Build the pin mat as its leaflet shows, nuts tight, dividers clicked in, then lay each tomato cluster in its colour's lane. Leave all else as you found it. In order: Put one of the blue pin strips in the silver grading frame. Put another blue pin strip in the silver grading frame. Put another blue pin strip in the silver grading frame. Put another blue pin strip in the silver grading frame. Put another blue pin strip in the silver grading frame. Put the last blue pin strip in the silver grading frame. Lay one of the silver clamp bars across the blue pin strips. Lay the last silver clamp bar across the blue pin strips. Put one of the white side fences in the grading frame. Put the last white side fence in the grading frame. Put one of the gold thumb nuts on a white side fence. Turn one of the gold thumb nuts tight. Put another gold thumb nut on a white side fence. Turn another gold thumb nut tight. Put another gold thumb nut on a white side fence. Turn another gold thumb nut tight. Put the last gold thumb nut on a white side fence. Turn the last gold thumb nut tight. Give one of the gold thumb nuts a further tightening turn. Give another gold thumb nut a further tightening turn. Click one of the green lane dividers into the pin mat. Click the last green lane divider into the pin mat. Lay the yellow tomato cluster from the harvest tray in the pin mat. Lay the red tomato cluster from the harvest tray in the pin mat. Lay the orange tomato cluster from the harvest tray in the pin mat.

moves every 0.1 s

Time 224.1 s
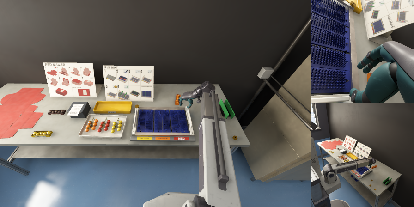C545 R556679422500600501414500551041t514520622i524576623m506576623r492532579l482532571e579628385 E501546

B473451499
B471449499
B471448500
B472449500
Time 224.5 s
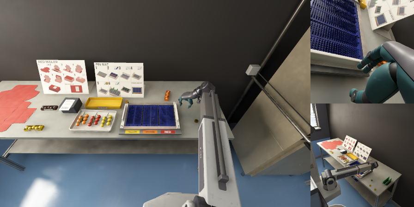C545 R556679422500600501414500551041t514520622i524576623m506576623r492532579l482532571e578628385 E501546

B473451500
B475454500
B477459500
B480464500
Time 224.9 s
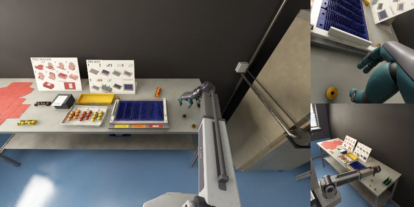C545 R556679423500600501414500551041t514520622i524576623m506576623r492532579l482532571e575628387 E501546

B484471500
B488478500
R498501501499501500500 B492486500
B497494500
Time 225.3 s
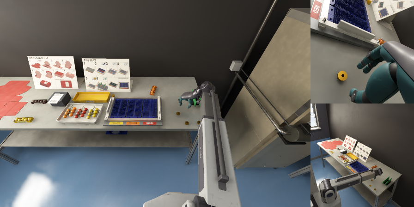C545 R556679423500600501414500551041t514520622i524576623m506576623r492532579l482532571e575628387 E501546

hold
hold
hold
hold
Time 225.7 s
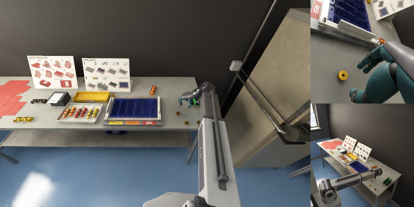C545 R556679422500600500414500552041t514520622i524576623m506576623r492532579l482532571e575628387 E501546

R495509501
R489518503
R485525504
R483528505
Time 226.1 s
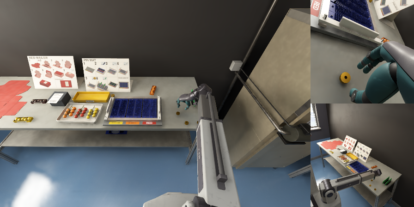C545 R552686423500600500414500552041t514520622i524576623m506576623r492532579l482532571e572634388 E501546

R486528503500499500500
R491524502
R495521501
R498520500
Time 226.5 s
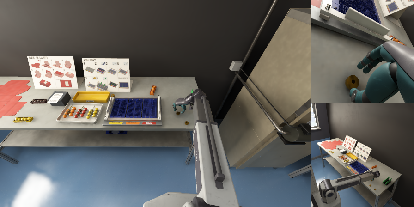C545 R547697424500600500414500551041t514520622i524576623m506576623r492532579l482532571e568643389 E501546

R500518501
R501516501
R501510500
hold
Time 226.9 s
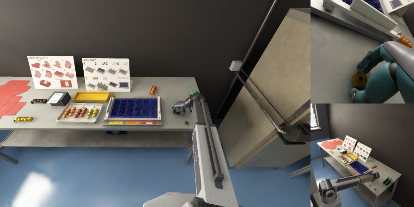C545 R547703424500600500414500551041t515520622i524576623m506576623r492532579l482532571e568648390 E501546

hold
Rt501504500i500495500m500496500
Rt501508500i500492500m500493500
Rt501511500i500494500m500490500
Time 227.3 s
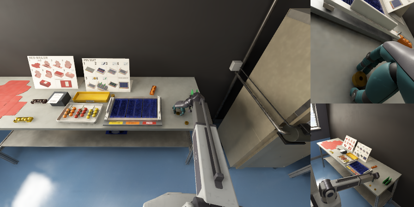C545 R547703424500600500414500551037t514521622i524572623m506573623r492532579l482532571e568648390 E501546

Rt501505500i500493500m500495500
Rt500505500i500495500m500495500
Rt500504500
hold
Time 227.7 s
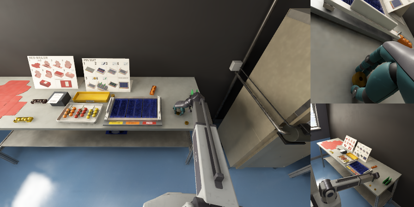C545 R547703424500600500414500551025t515526622i524565623m506566623r492532579l482532571e568648390 E501546

Rt501505498i500496499m500498499
Rt502515495i499491498m500493497r500499496l501500497
Rt502522492i498488497m499489496l502499496
Rt502522492m499490496r500499496
Rt502522492i498488497m499489496r500499496l502499496
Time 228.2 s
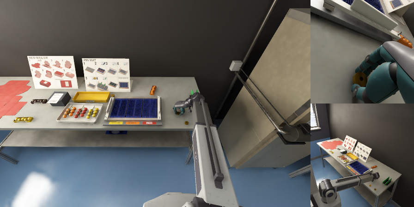C545 R547703424500600500414500551021t515528621i523563623m506564622r492531575l483531567e568649390 E501546

Rm500490496r500499496l501499496
Ri499489497r500499496l501499496
Rt502520493m500491496r500499496l501499496
Rl501499503
